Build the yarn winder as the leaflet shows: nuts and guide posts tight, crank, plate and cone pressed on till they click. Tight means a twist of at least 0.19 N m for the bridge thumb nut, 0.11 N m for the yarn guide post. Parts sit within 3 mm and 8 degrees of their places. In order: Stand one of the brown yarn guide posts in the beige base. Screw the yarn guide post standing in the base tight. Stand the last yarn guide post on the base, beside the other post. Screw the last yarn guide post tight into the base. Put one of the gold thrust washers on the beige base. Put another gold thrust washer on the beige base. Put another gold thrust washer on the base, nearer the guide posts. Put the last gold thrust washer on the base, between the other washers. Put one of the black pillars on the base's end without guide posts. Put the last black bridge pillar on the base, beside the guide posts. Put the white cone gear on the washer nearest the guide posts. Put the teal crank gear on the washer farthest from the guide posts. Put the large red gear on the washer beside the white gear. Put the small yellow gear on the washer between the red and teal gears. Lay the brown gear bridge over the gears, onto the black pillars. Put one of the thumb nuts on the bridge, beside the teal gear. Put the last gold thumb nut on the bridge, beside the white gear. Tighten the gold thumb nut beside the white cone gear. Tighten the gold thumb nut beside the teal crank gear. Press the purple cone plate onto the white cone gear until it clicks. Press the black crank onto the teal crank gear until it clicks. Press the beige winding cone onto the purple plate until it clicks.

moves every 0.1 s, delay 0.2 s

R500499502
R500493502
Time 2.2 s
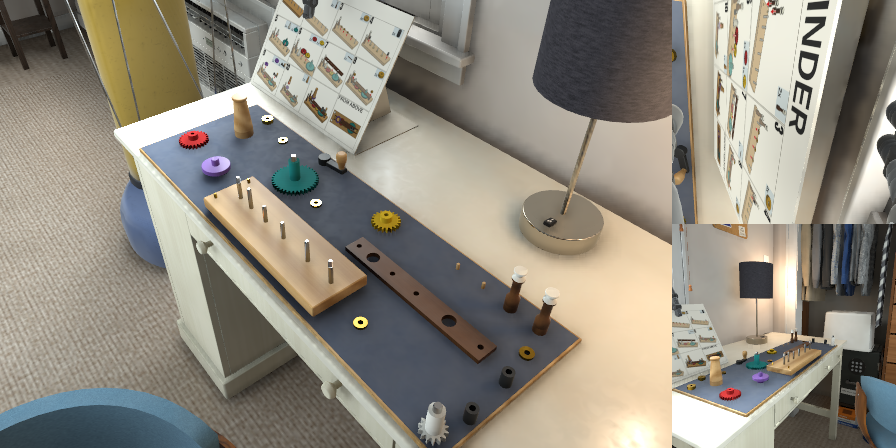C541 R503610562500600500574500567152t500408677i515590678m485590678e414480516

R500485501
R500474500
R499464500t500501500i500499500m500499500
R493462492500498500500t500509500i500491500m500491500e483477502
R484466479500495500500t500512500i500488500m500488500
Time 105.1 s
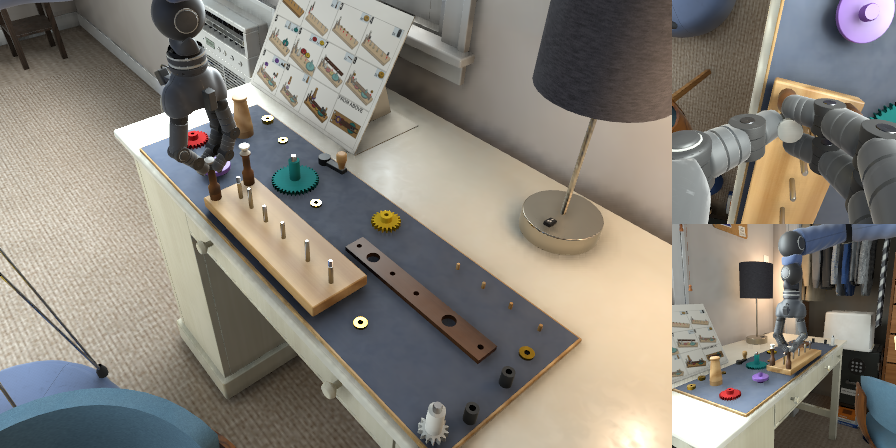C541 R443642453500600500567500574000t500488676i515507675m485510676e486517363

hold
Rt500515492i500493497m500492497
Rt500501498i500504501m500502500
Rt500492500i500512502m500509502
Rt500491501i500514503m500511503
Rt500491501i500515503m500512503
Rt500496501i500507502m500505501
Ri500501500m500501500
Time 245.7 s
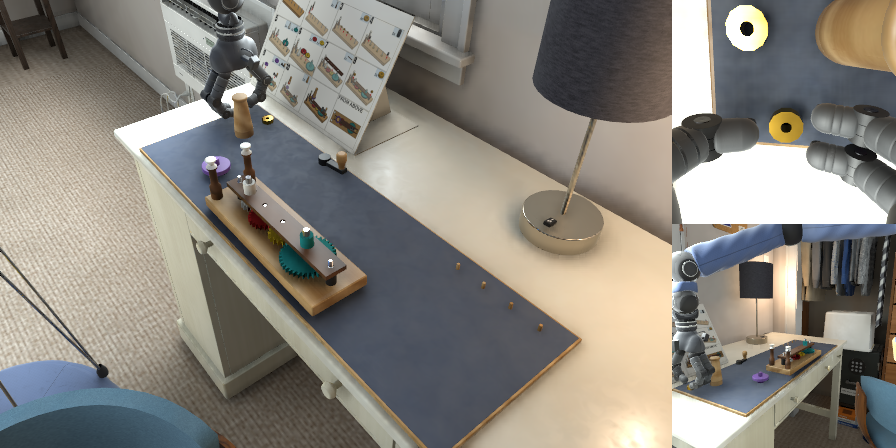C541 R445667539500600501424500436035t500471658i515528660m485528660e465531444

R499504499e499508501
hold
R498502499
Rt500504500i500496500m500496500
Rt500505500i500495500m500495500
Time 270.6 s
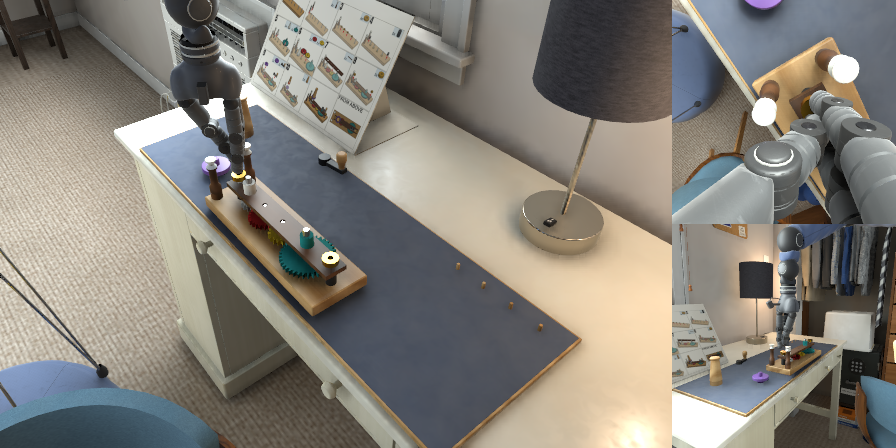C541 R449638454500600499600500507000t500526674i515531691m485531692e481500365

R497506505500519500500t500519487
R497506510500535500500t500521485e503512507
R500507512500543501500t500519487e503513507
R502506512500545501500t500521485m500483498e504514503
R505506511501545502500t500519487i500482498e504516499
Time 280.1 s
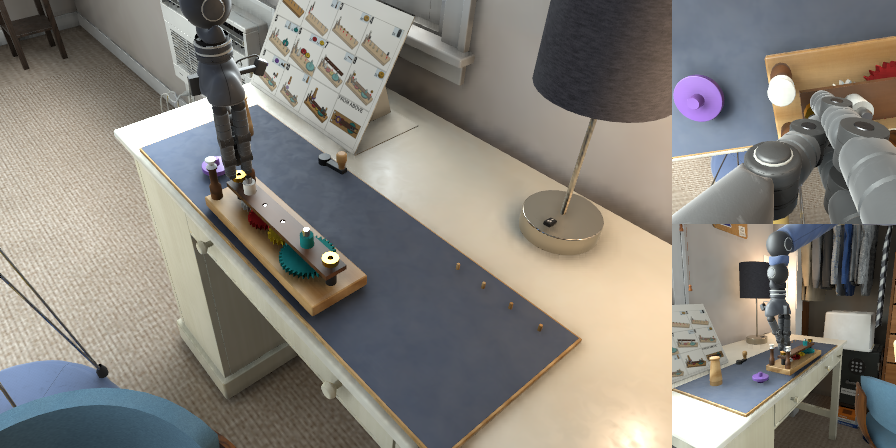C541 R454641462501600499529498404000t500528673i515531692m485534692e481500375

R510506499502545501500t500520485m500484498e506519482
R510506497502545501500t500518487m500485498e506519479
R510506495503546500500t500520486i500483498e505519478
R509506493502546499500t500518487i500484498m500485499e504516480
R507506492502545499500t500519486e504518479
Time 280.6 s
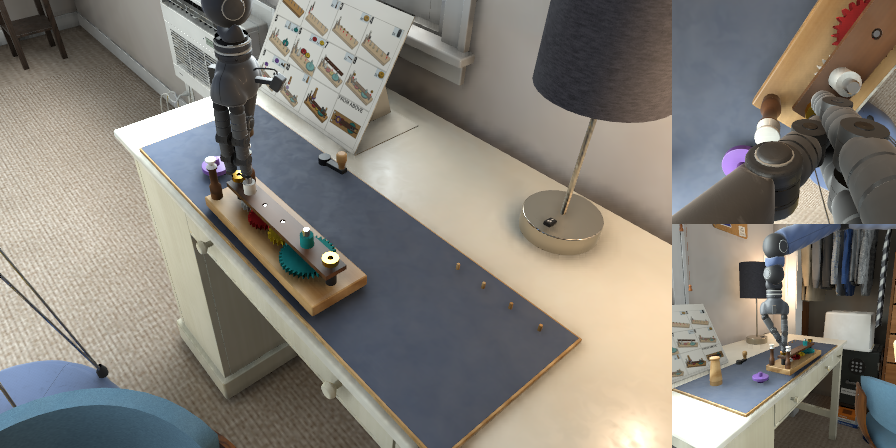C541 R460641461499600498456498410000t500529672i515532692m485533692e483504372

R505506491502545498500t500516488i500483498m500486499e504518478
R503506489502545498500i500481498e503517478
R502506489502546498500t500517488i500479497e502516479
R501507489501546498500t500520485i500478497e502515480
R499507489501546498500t500518487i500483498e501513483
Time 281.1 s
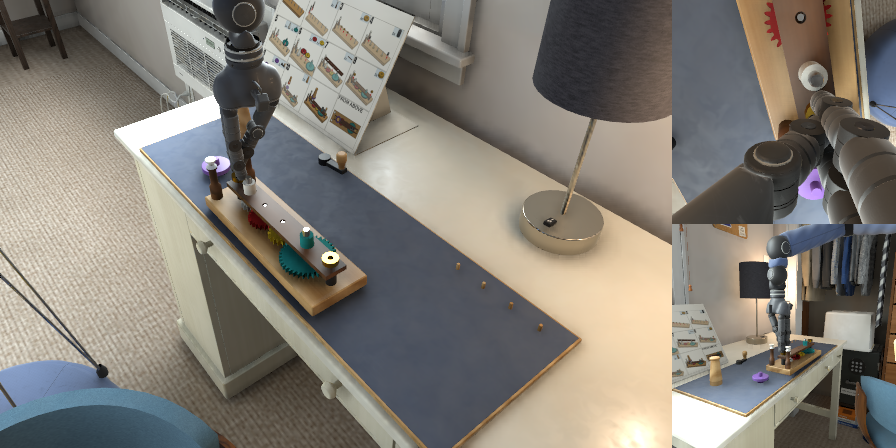C541 R464641456499600499404498472000t500528673i515531692m485533692e484509363

R497506489501546498500t500520485i500484498
R494506489500546497500t500518487i500484498
R492506490500546497500t500520485i500484498e501513488
R491506491499546498500t500518487e501511491
R489506492499546498500t500520485i500484498e501511493
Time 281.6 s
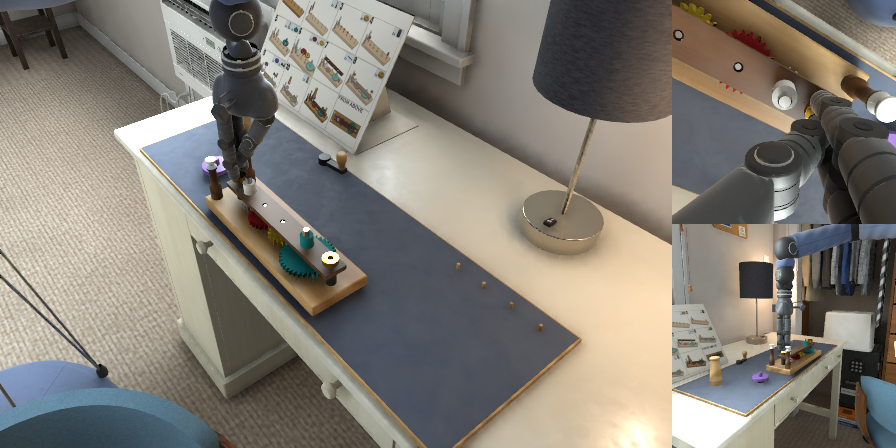C541 R463641450498600500414498552000t500528673i515531692m485532692e484514353

R488506494499546498500t500518487e501511497
R487506496498545498500t500520485i500484498e502509501
R487506498498545499500t500518487m500487498e502510504
R487506500498546499500t500520485i500484498e502509507
R486506502498546500500t500518487e502510510
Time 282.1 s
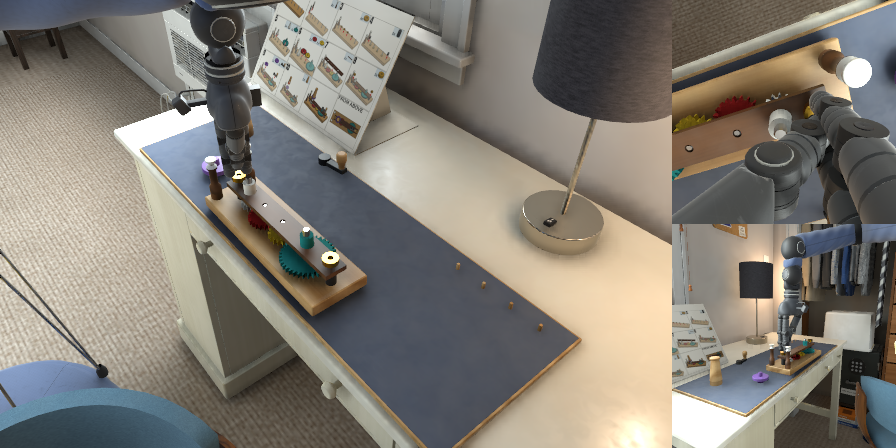C541 R458641446500600502480498598000t500528673i515530692m485532692e484518348

R486506503498546500500t500520485i500483498m500487499e503510510
R487506505498545500500t500518487i500484498e503510513
R488506506498542501500t500520485i500483498e503510512
R492506505498527501500t500518487i500485498m500487499
Rt500520485m500487499
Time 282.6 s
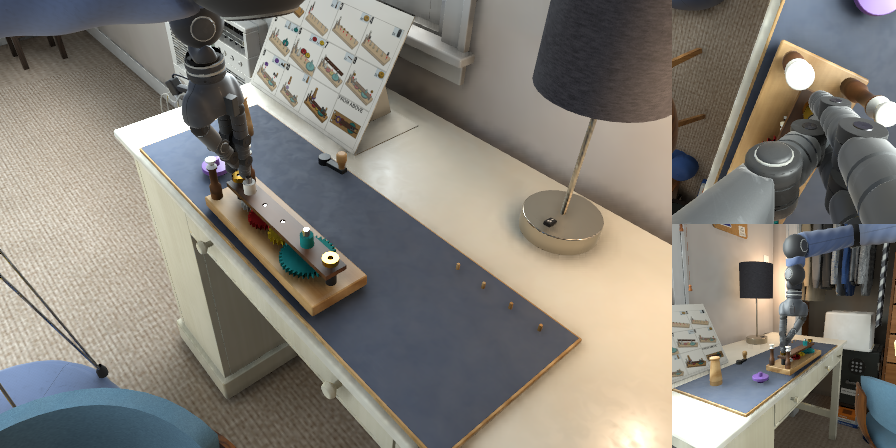C541 R451642448501600502565498576000t500528673i515530692m485532692e485521351

R499506500498502502500t500518487
R499506500t500520485i500484498m500485498
Rt500518487
Rt500520485
R499502501t500518487m500487499e500496504
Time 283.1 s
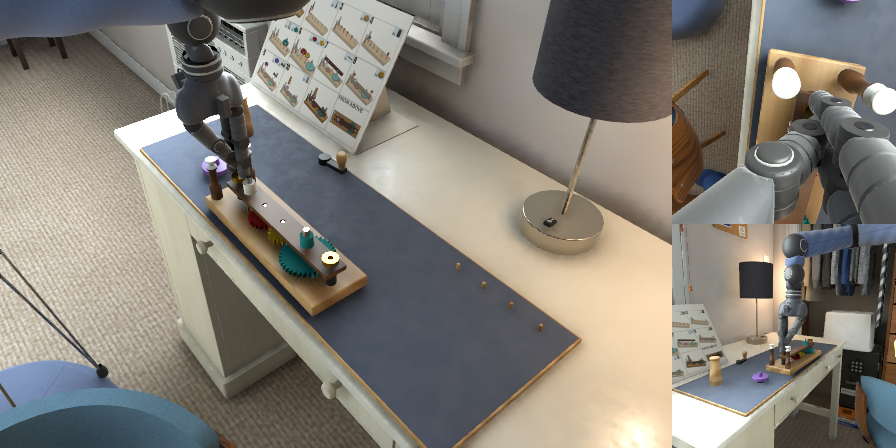C541 R451642449501600501572498570000t500528673i515530692m485533692e485522352

R499498502t500520486e499488505
R499494502t500518487e498485505
R499490501t500519486i500482498e498485501
Rt500517488i500483498e498489500
R498496500t500518486i500484498
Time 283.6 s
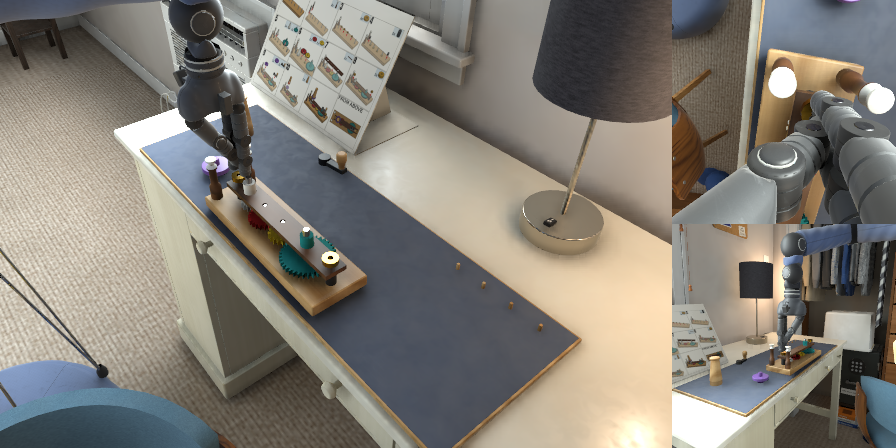C541 R451640449500600500572500570000t500529672i515532692m485534692e485517354

Rt500517488i500484498
Rt500519486
Rt500518487i500483498
Rt500519486i500482498
R499490500t500517488i500483498
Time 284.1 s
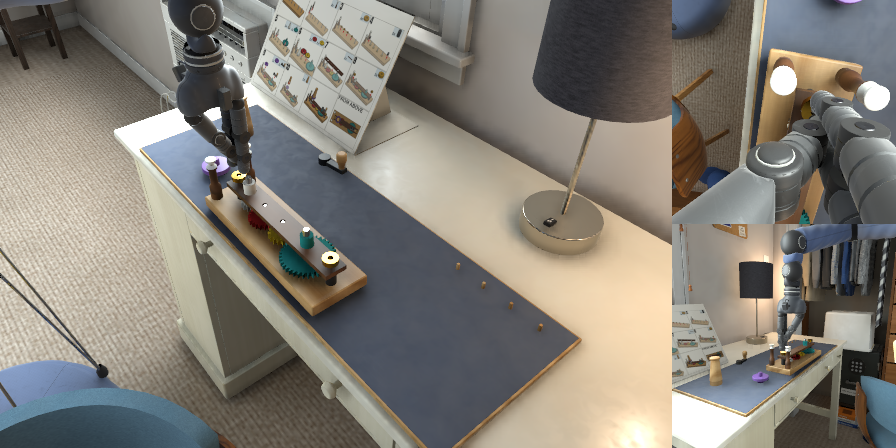C541 R451639449500600500572500570000t500529672i515531692m485533692e484514355

R499473501t500519486i500484498e496482493
R498469501t500517488e494473494
R498482501t500519486e496484497
Rt500517488i500483498e499497499
Rt500519486
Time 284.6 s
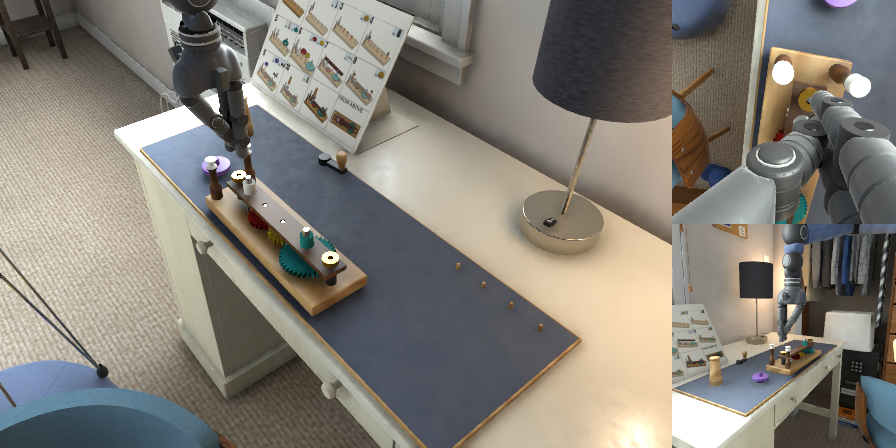C541 R451630449500600500572500570000t500529672i515531692m485533692e482506353

Rt500517488
Rt500519486
Rt500514491i500488499m500485499
Rt500497502i500499500m500496500
Rt500458516i500514499m500513499
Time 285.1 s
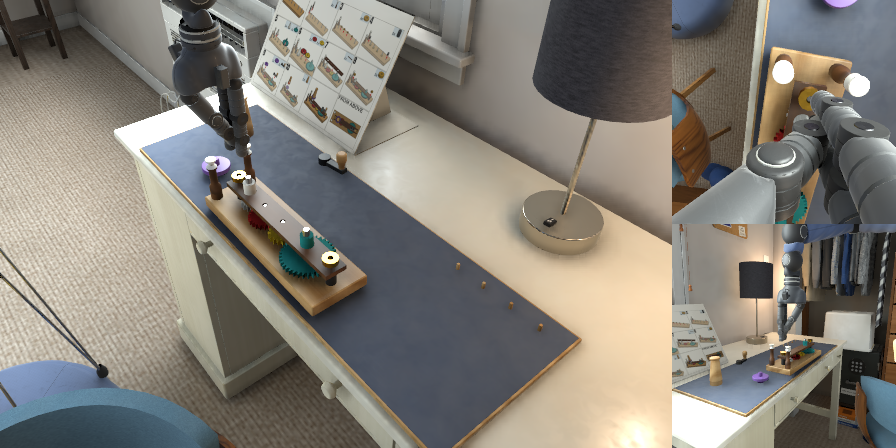C541 R451630449500600500572501570000t500529673i515532692m485534692e482505354

Rt500418515i500543493m500537494
Rt500391503i500557487m500558486
Rm500546488
Rt500454487i500525491m500529490
Rt500481492i500510496m500516493
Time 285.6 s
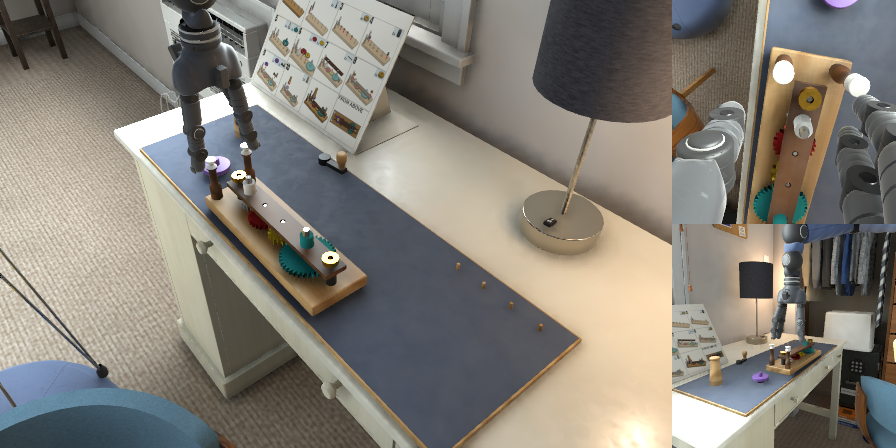C541 R451630449500600500572501570128t500427685i515581682m485575686e482505354

Rm500513493
Ri500500499m500506497
Rt500517507i500489504m500492502
Rt500560513i500470510m500468507
Rt500597503i500443512m500448507
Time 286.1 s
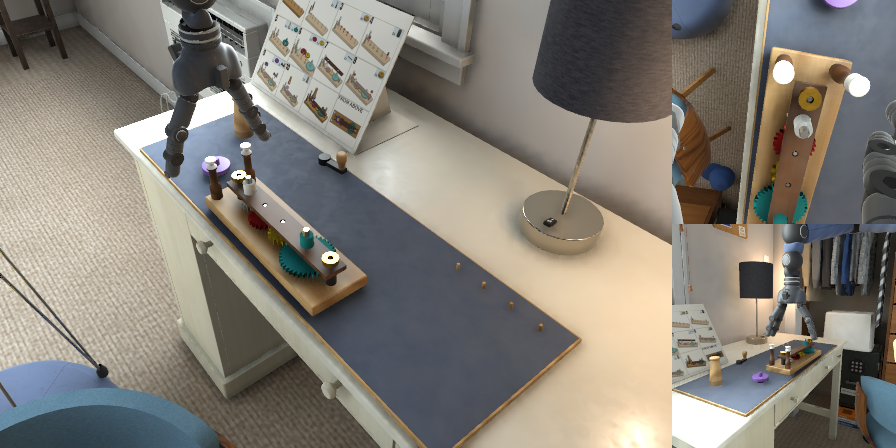C541 R451630449500600500572501570152t500409677i515589679m485583683e482505354

Rt500616475i500433506m500452503
Rt500582471i500451501m500467499
Rm500485498
hold
Rt500522486
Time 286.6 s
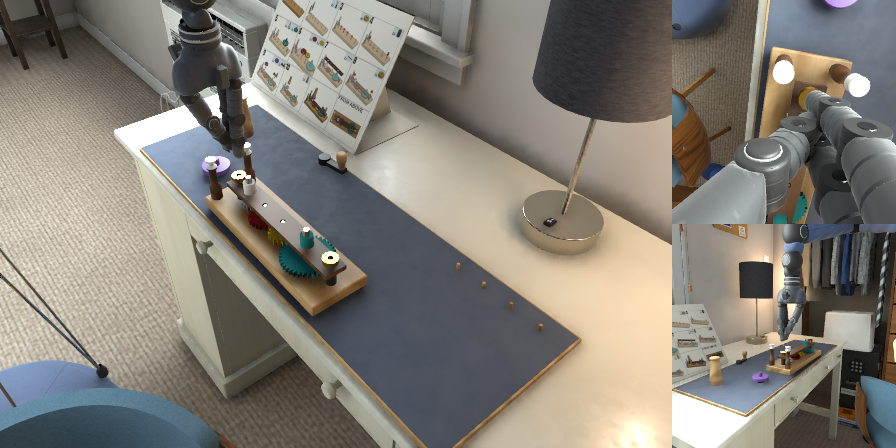C541 R451630449500600500572501570000t500521677i515527691m485528692e482505354

R498499501500497500500t500521486
R498498502500484500500t500522486
R498498502500469499500t500521486
R498498502500462499500t500523485e499496501
R498498502500461500500t500521486
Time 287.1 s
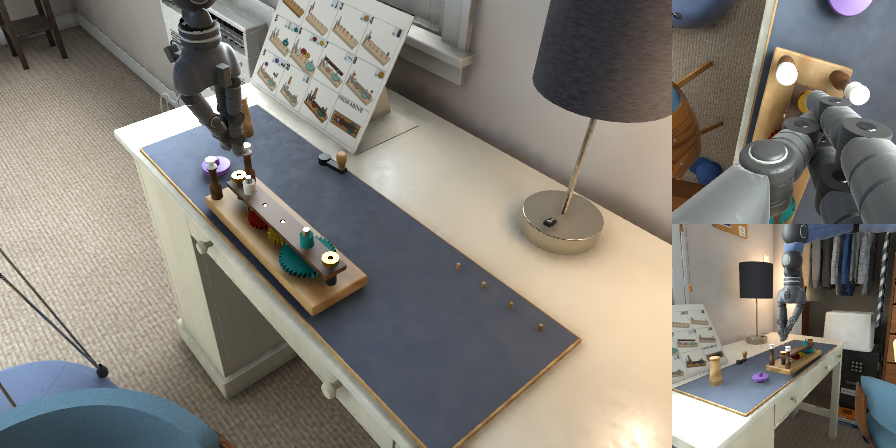C541 R451630450500600500559500581000t500521677i515527691m485529692e482505354

R498497502500461500500t500523485e499496499
R498497502500460500500t500522486
R498498502500460500500t500523485e499496501
R498499502500461500500t500521486
R498498502500461500500t500522486e498495503
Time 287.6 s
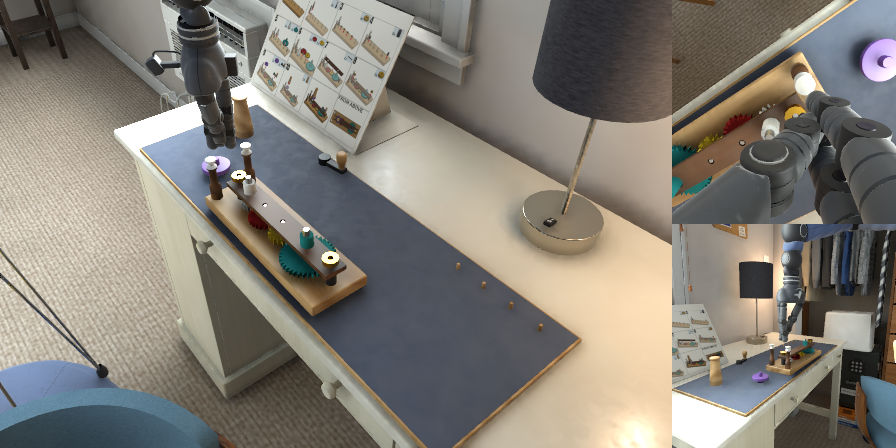C541 R450629450500600500489500599000t500521676i515527691m485529692e482503356

R498498501500461500500t500521486
R498498502500461500500t500523485
R498498502500461500500t500521486e499496501
R498498502500461500500t500523485
R498498501500461499500t500522486
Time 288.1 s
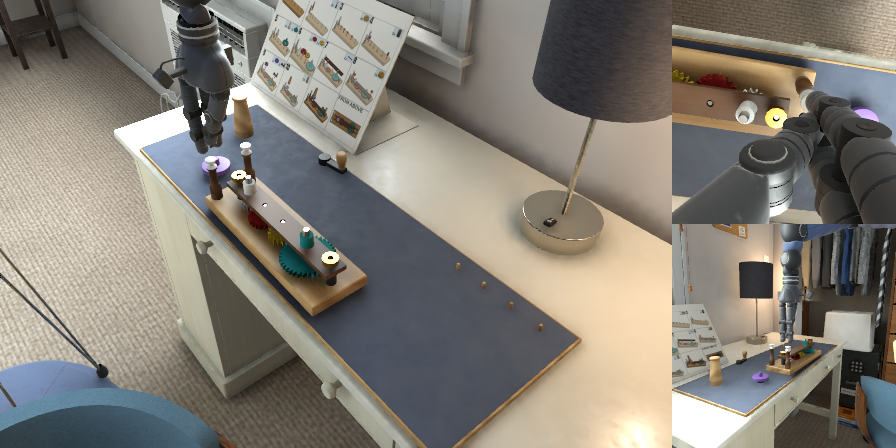C541 R450629451500600500421500561000t500521677i515527691m485529692e481499358

R498499501500461499500t500523485e499496501
R498499501500461500500t500521487
R498498502500461500500t500521486e499496500
R498498502500460500500
R498498502500460500500t500522486e498494502
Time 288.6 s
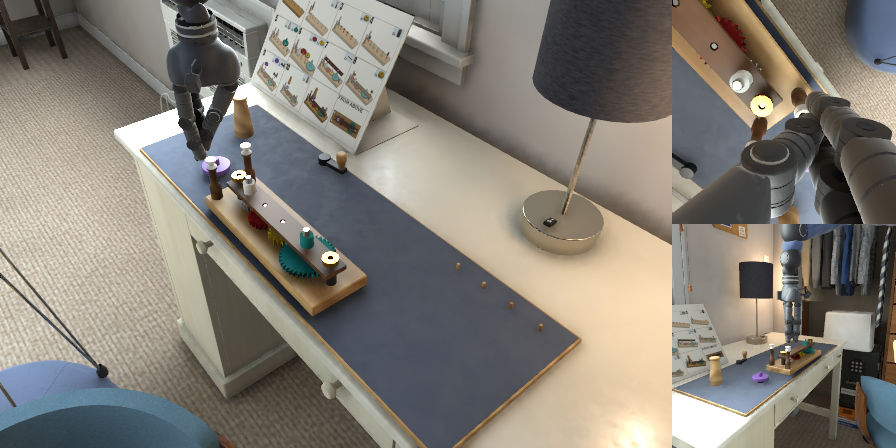C541 R449629451500600500400500500000t500521676i515527691m485529692e480497359

R498499502500461500500
R498499502500461500500t500523485
R498499502500461500500t500521486e499497500
R498499501500461500500t500522486
R498499501500461500500t500521486
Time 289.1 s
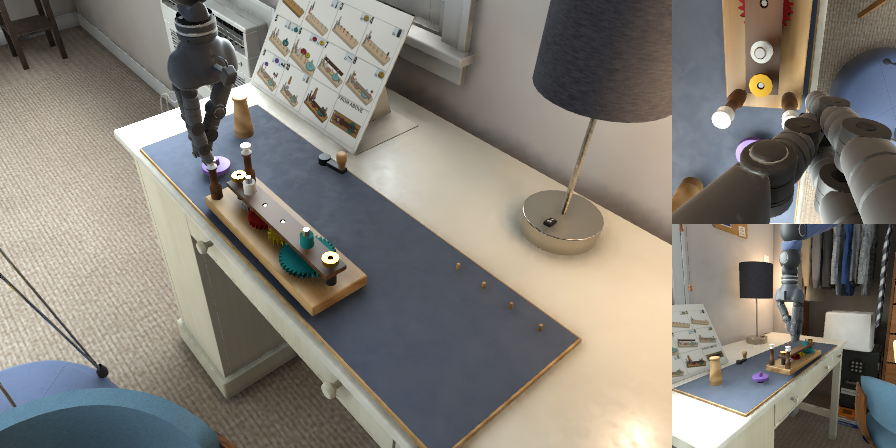C541 R449629452500600500426500433000t500521676i515527691m485528692e479494361

R498500501500461500500t500522485e499496500
R498500501501461500500t500521486
R498500501501460500500t500523485
R499500501500460500500t500522486e499496502
R499500501500461499500t500523485
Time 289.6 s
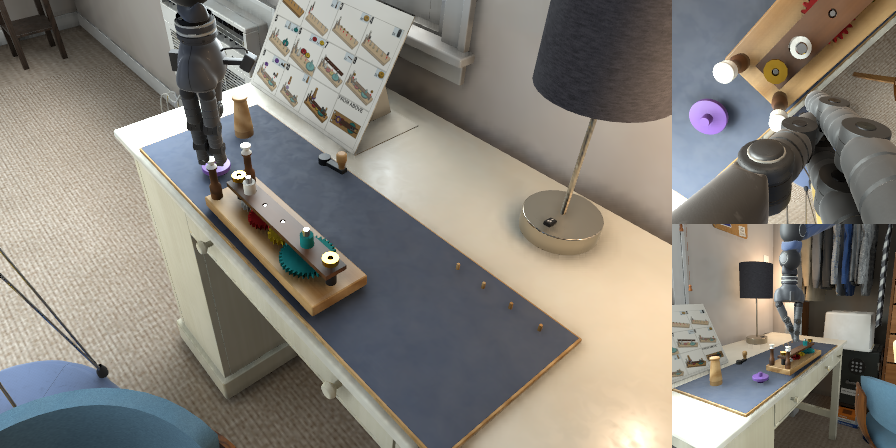C541 R449629452499600500490500400000t500521677i515527691m485528692e478491362

R498500501500461499500t500521486
R498501501500461500500t500522486e499498501
R498500501500461500500t500521486
R499500501500461500500t500522485
R499501501500461500500t500521486e499497501
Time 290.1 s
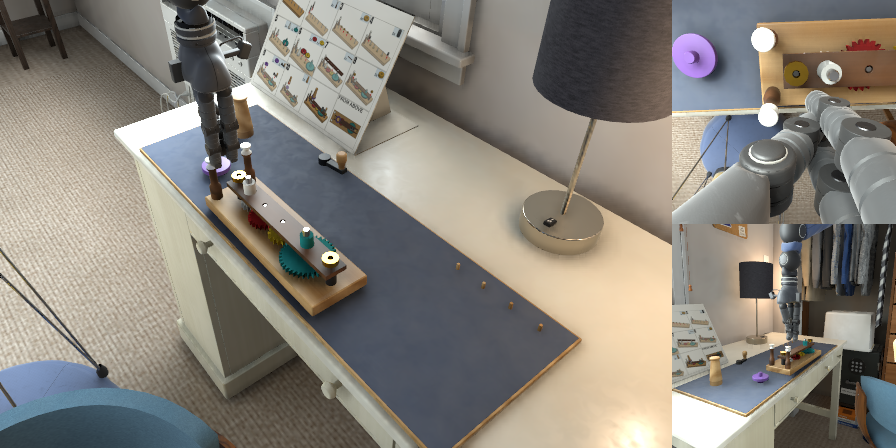C541 R449630453500600500560500420000t500521676i515527691m485528692e478489364

R499501501500461500500t500523485
R498500501500460500500t500522486
R498501500500460500500t500523485e498497502
R498503500500463500500t500521487
R498506501500475500500t500521486
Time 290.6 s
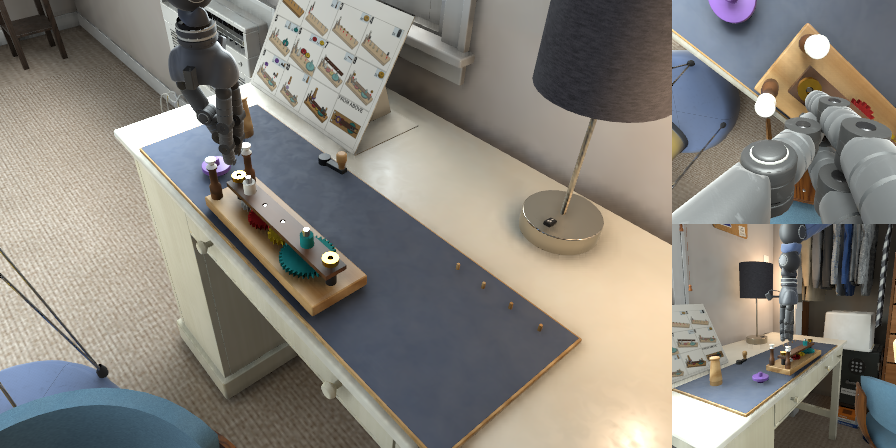C541 R449631453500600500599500489000t500522676i515527691m485528692e476486367

R499509502500487500500
R499507501t500522486
hold
hold
Rt500521487
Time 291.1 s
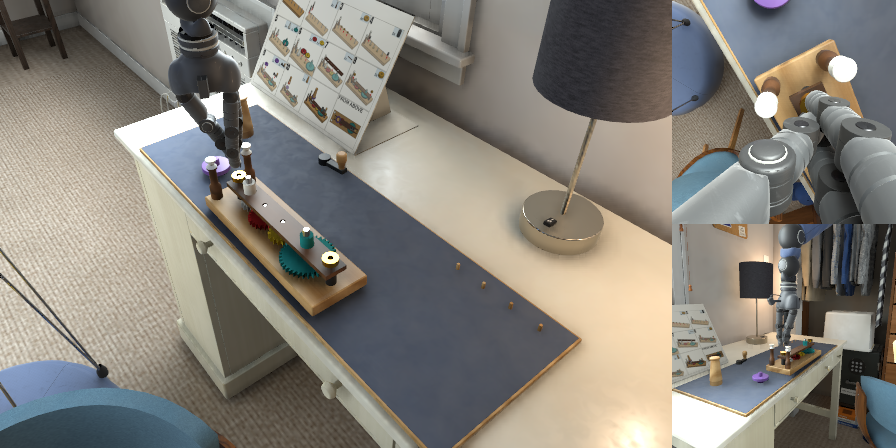C541 R449635454500600500599500514000t500522676i515527691m485528692e477487369

R499500500t500522486
R499506500t500521487
R499511500t500522486
R499512500t500521487
R499510500t500522486e503507503
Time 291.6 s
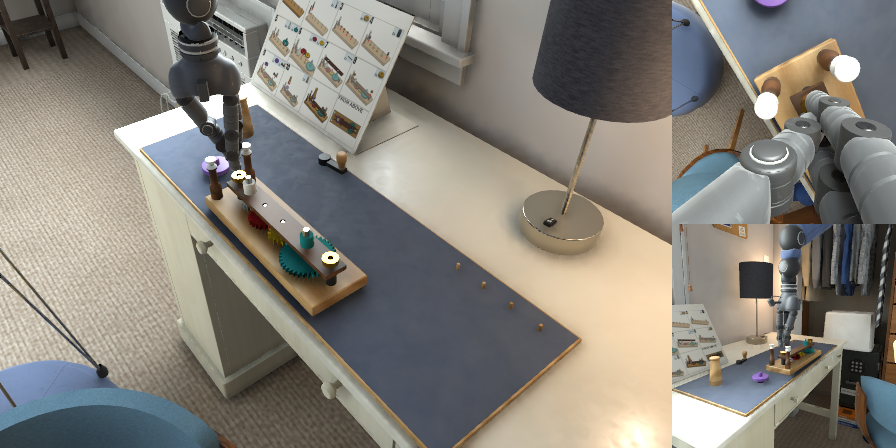C541 R449637453500600500599501513000t500522676i515527691m485528692e477488369

R497509500t500520487
R496507501500503500500t500521486
R497505506500518500500t500521486
R498506511500535500500t500522485
R500506513500543500500t500521486i500486498e505515507
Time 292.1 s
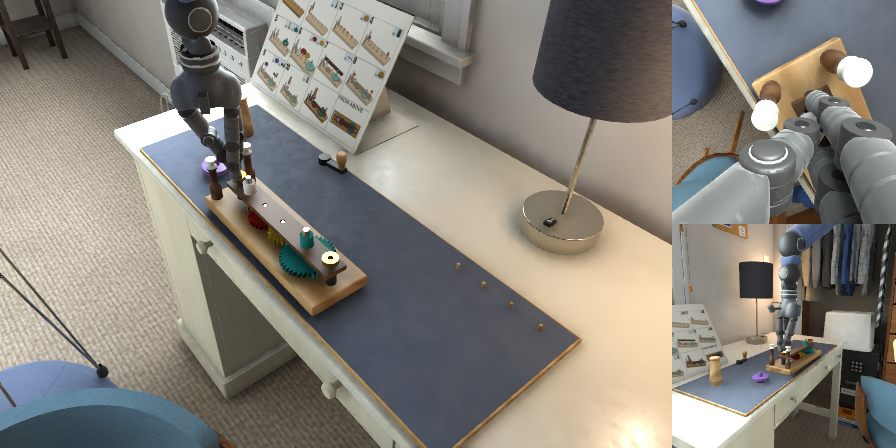C541 R448641453500600500600500508000t500522676i515527691m485528692e479491371

R502506513500545501500t500522485i500485498e504514506
R504506512500545502500t500522486i500483498e505516502
R507506511501544502500t500523485i500481497e505517498
R509506509501545501500t500522486i500479497e506518495
R510506507501545501500i500478496e506518493
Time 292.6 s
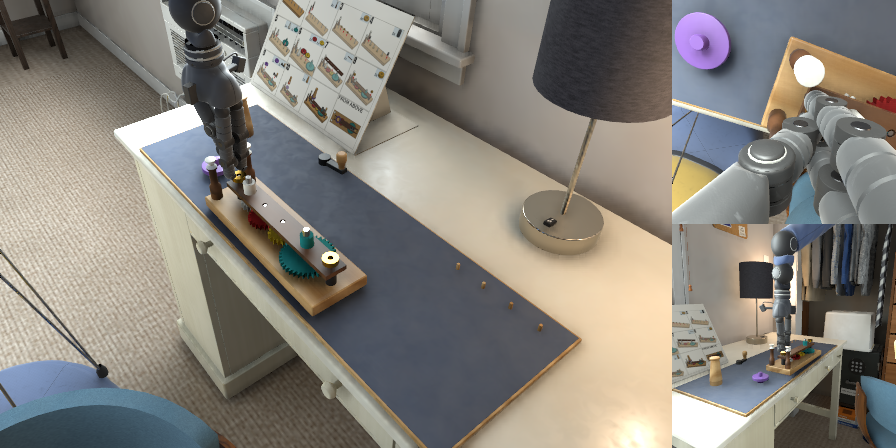C541 R450642460501600499570499429000t500521676i515526691m485528691e480496376

R511506505502545501500i500486498e505518491
R512505503502545501500i500488498e505517487
R512505501502545501500i500489498e505518486
R512505498502545500500t500523485e505517484
R511505496501545500500t500522486i500489499e505517483
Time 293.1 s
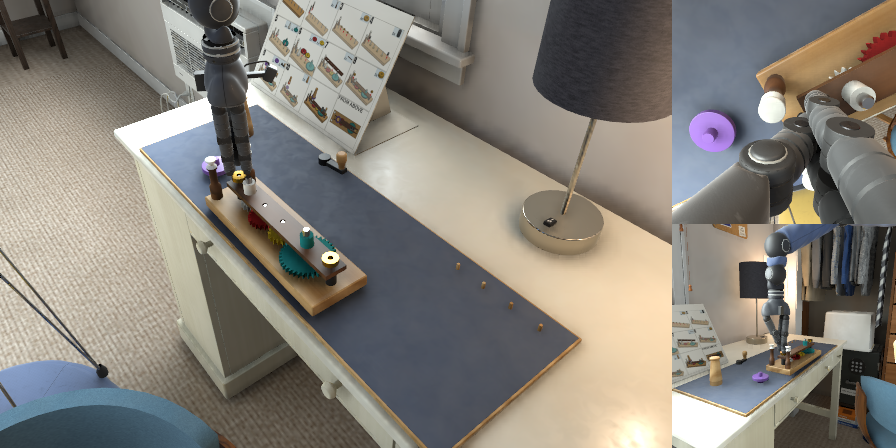C541 R457642463500600499494499400000t500520677i515527691m485527691e482502373

R510505494501545500500t500523485e505517482
R508505492501544499500e504515482
R507506490501545499500t500523485e504516480
R505506489502545499500e503517479
R504506488502545499500i500489498e503517477
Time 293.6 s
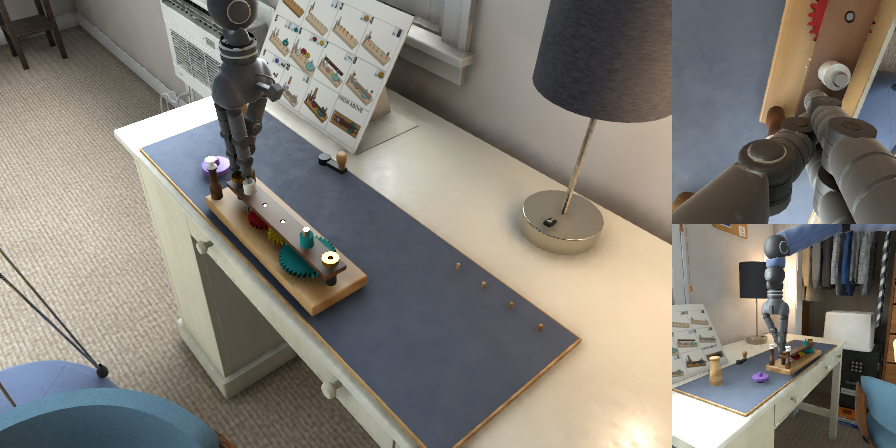C541 R462642460499600499428499430000t500521677i515526692m485527691e483506368

R501506487501545499500e502516480
R499506487500546499500e502515481
R497505487500545498500e502514481
R495505487500545498500e501512484
R493505488500545499500t500523485e501513485
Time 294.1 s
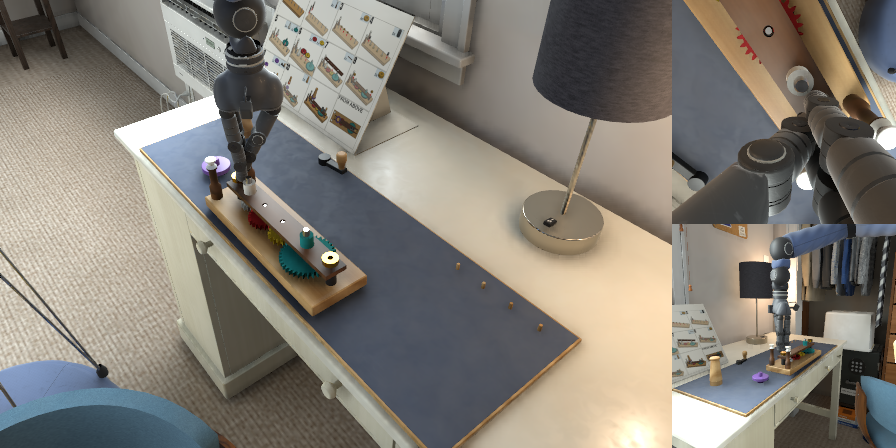C541 R465642454499600500400499506000t500520677i515526691m485526691e484511359

R491505489500545499500t500524484e501514487
R489505491499545499500t500523485e501512492
R488505492498546499500t500524484e501510496
R487505494498545499500t500523485e502511496
R486505496499545499500t500524484e502512498
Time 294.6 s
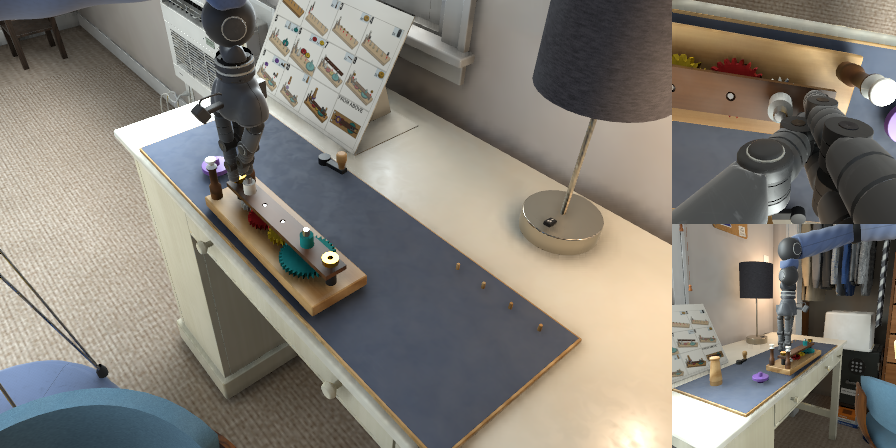C541 R461642447499600501444499583000t500520677i515526691m485526691e484516349

R486505498498545500500t500524485e502509503
R485505500498545500500t500525484e502508507
R485505502498545500500t500524485e503509506
R486505504498545500500e503509510
R487505506498545501500t500523486e503510511
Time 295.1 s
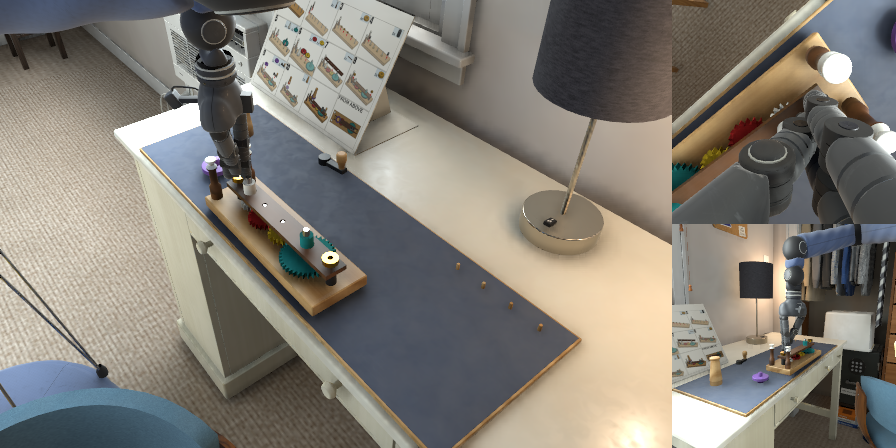C541 R455642446501600501516499599000t500520677i515526691m485526691e484519349

R488505507499542501500t500523485e502510511
R492505505499526501500
R496505503499510501500t500524485
R498504501
Rt500524484
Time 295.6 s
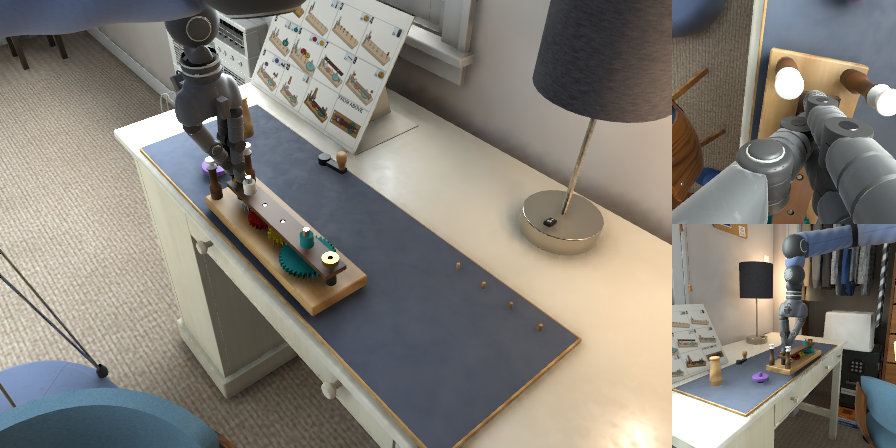C541 R450642448502600501572498569000t500520677i515526691m485526691e485521353

Rt500523486
R500500501t500524485e499497503
R501497502498498502500t500523485e499487503
R502494501499490501500e497480502
R503492498500480500500e497484495
R505494495500469500500t500524484e497491493
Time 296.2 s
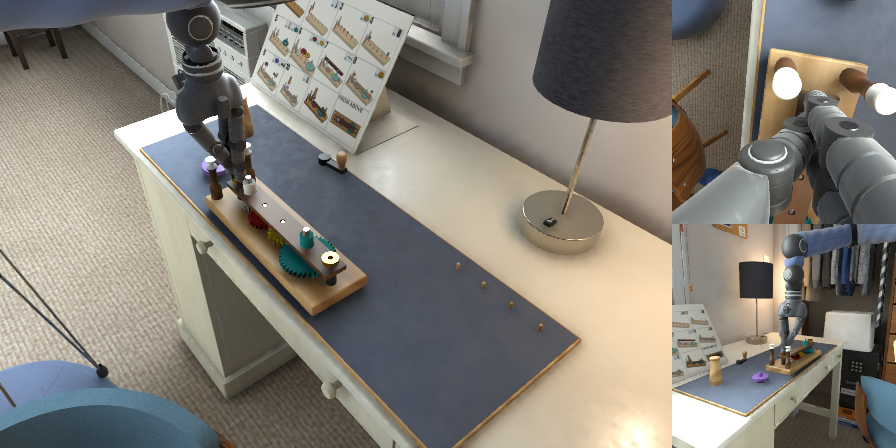C541 R451642449500600500572500570000t500520677i515526691m485526691e485519354

R508497495499461500500t500523485e499495491
R509499497500458500500t500524484e498497494
R510499499500457500500t500523485e498496495
R510499500500457500500t500524484e498496498
R510499502500457500500t500523485e499496499
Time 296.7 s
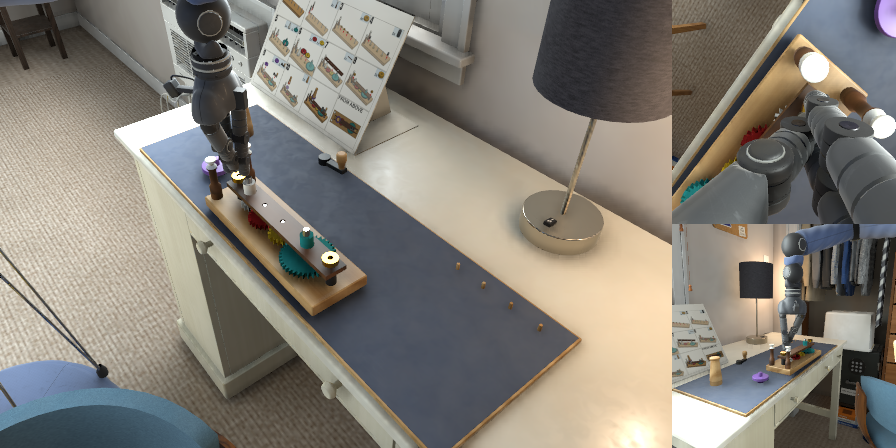C541 R455640447500600500513500599000t500520677i515526691m485526691e483512352

R509499504500457500500t500524484e500498500
R509499505500457499500t500523485e500498502
R508499507500457499500t500524484e500497505
R507499509500457500500t500523485e501502504
R505499510500456500500t500524484
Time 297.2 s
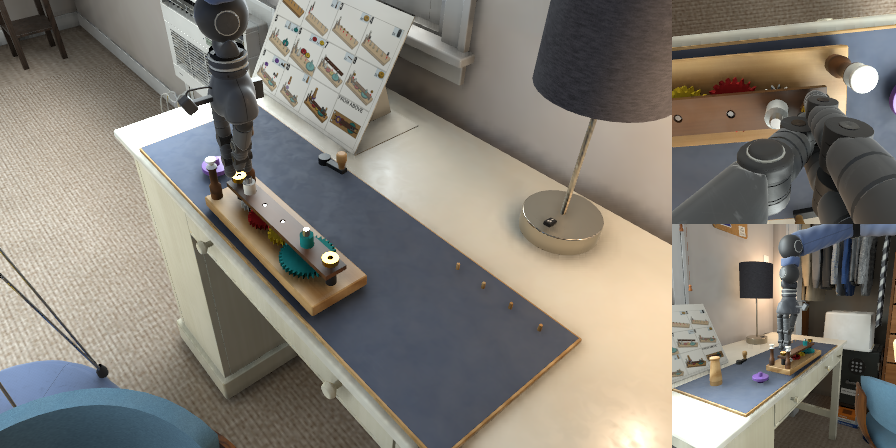C541 R461640448500600500438500578000t500520677i515526691m485526691e483509353

R504499511500457499500t500523485
R502499511500457499500t500524484
R500498511500457500500t500523485e499493512
R498498512500457500500t500524484e499491513
R496498512501457500500t500523485e499493511
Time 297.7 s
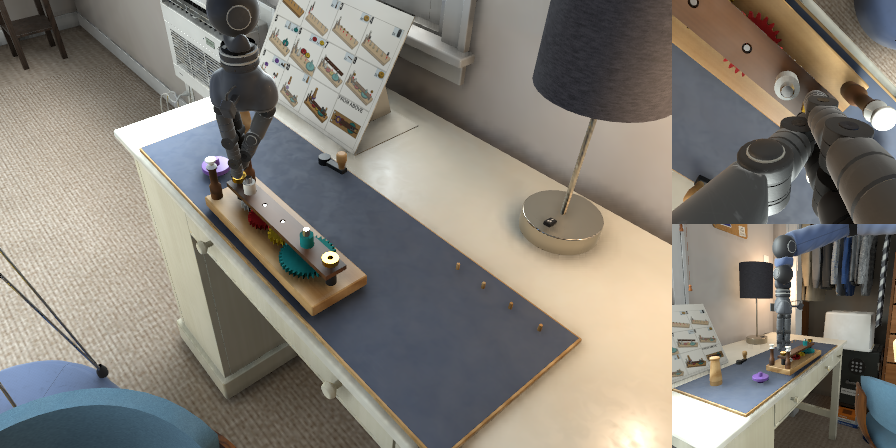C541 R464641453500600500400500509000t500520677i515526691m485526691e483507359

R494499511501457500500t500524484e499494511
R494499509500457499500t500523485e499494512
R492499509500457499500t500524484e499493511
R490499508500457500500t500523485e498493512
R489498506500457500500t500524484e498493510
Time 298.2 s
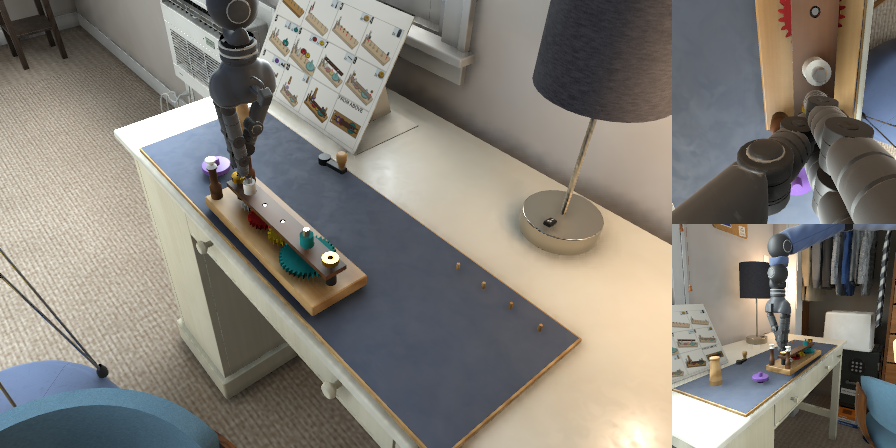C541 R462640459500600500425500434000t500520677i515526691m485526691e482503367

R489499505500457500500t500523485e498493509
R489499503500457500500t500524484e498493507
R488499501500457500500t500523485e498493505
R487498500500457500500t500524484e498492504
R487499498500457500500t500523485e498493503
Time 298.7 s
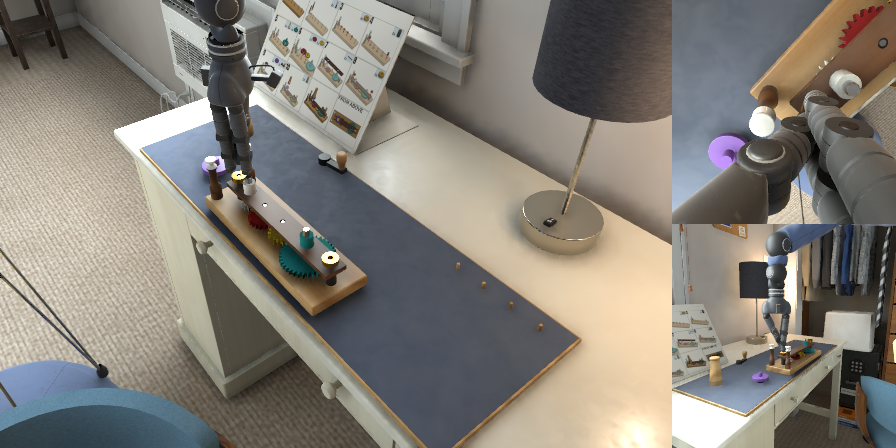C541 R457640462500600500496500400000t500520677i515526691m485526691e481497373

R488499496500457500500t500524484e498493501
R489499495500457501500t500523485e498493498
R491499493500457501500t500524484e497493498
R492499492500457500500t500523485
R493498491500457500500t500524484e501502490
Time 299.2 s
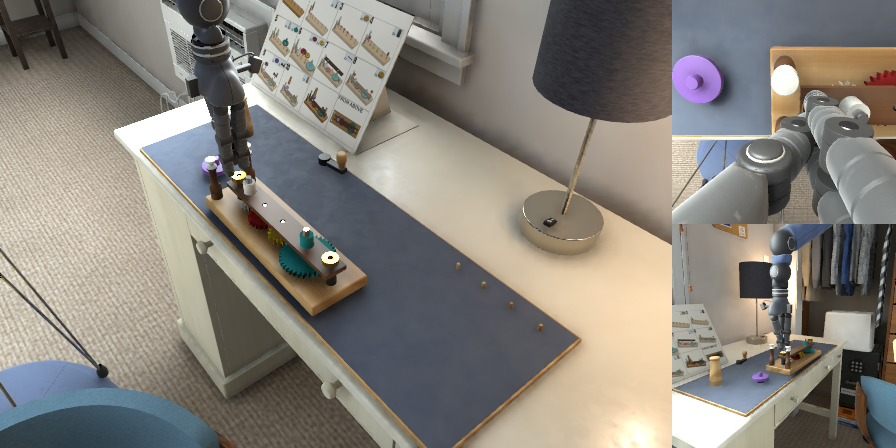C541 R451640460500600500563500423000t500520677i515526691m485526691e479493375

R495499490500457500500t500523485
R497501489500457500500t500524484
R498501490500460500500t500523485
R498500494500475500500t500524484
R499499498500491500500t500523485
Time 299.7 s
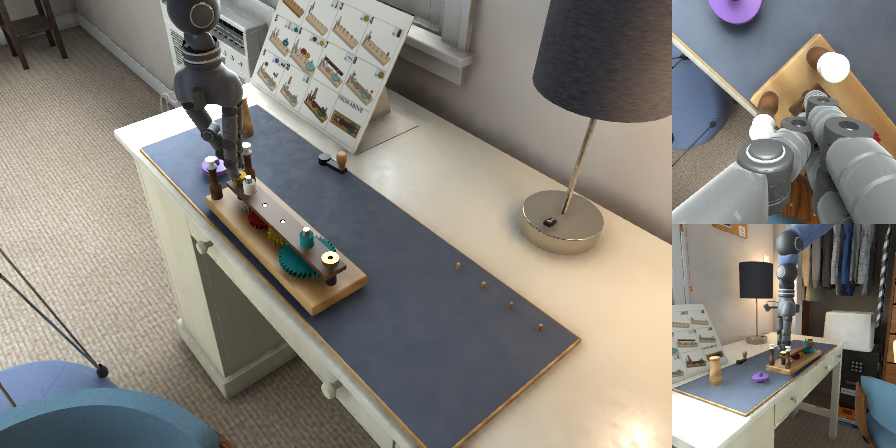C541 R449641455500600500600500492000t500520677i515526691m485526691e479492371

Rt500524484
R499499501t500523485
R498500501t500524484
R497502501t500523485
R497505501500503500500t500524484
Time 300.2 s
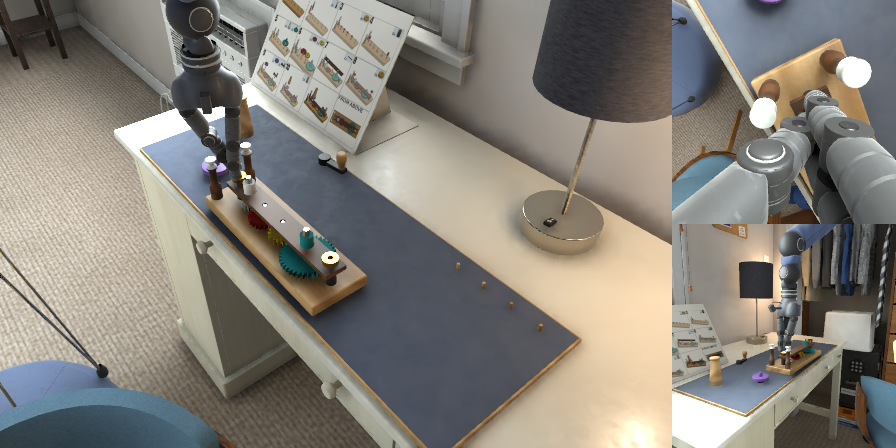C541 R449641453500600500599500515000t500520677i515526691m485526691e479491370

R497505505500518500500t500523485e502506506
R498505510500535500500t500524484
R499505513500543501500t500523485
R501505512500545501500t500524484
R504505511500545501500t500523485e505515501
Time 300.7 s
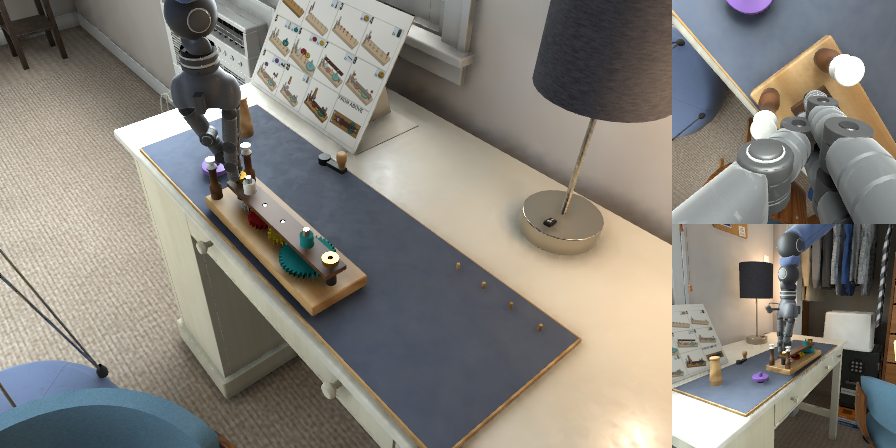C541 R448642456501600500598499480000t500520677i515526691m485526691e479494374

R506505511501545502500t500524484e505515498
R507505509502545501500t500523485e506517493
R508505507502545501500t500524484e506518491
R509505505502545501500t500523485e505518490
R510505504502545501500t500524484e505517488
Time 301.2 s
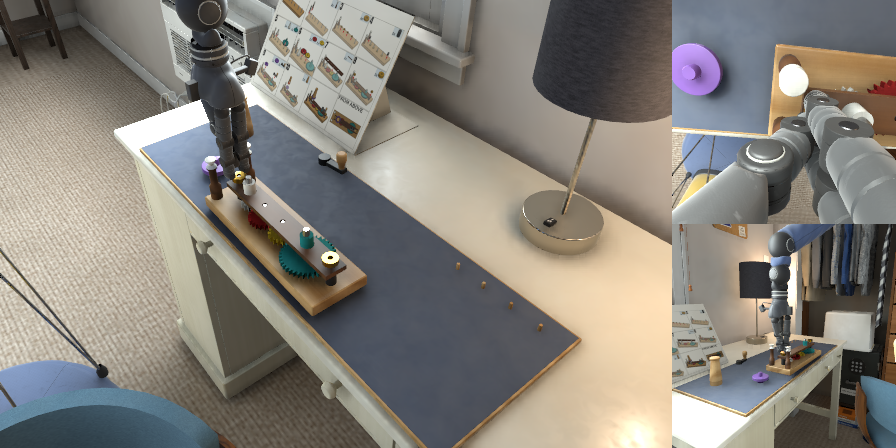C541 R452642461501600499551498414000t500520677i515526691m485526691e481499376

R511505502502545500500t500523485
R511505499502545500500t500524484
R511505497502545500500t500523485
R510505496502545499500t500524484e505516480
R509505494502545499500t500523485e503513482
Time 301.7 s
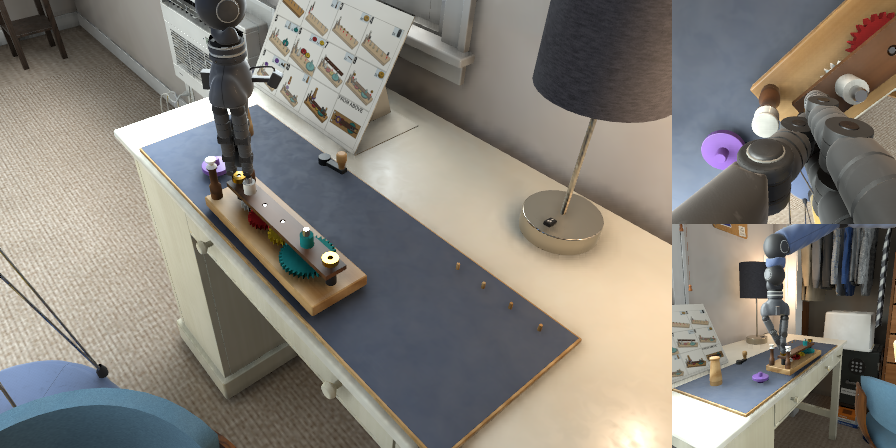C541 R459642462499600498472498404000t500520677i515526691m485526691e483505371

R508505492502545499500t500524484e503515480
R506504491501546498500t500523485e503514481
R505504489501546498500t500524484e502515482
R503504489501545498500t500523485e502515481
R501504488501545498500t500524484e502514480
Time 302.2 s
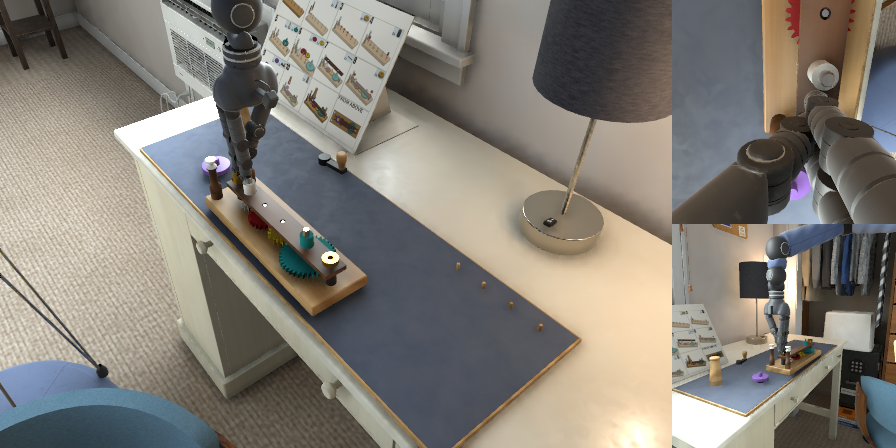C541 R463642458498600499414498449000t500520677i515526691m485526691e484508365

R499505488500546498500t500523485e502513482
R497505488500546498500t500524484e501513485
R495505489499546498500t500523485e501511488
R493505490499546499500t500524484e501512489
R491505491499545499500t500523485e501512491
